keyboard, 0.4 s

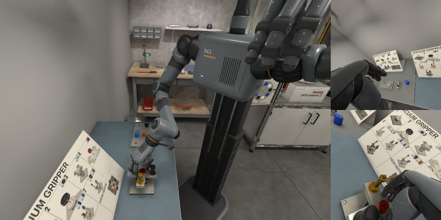R -79 609 478, 0 100 -1, -83 0 -56, 35, tips 17 21 123, 26 72 125, 6 73 124, -13 40 66. L 178 41 263, 0 100 0, 74 0 67, 96, tips 17 13 122, 29 -106 123, 6 -107 125, -18 -107 121. Base. Camera 700, 2 51 86, 100 -4 0

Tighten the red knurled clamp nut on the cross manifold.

R> f3
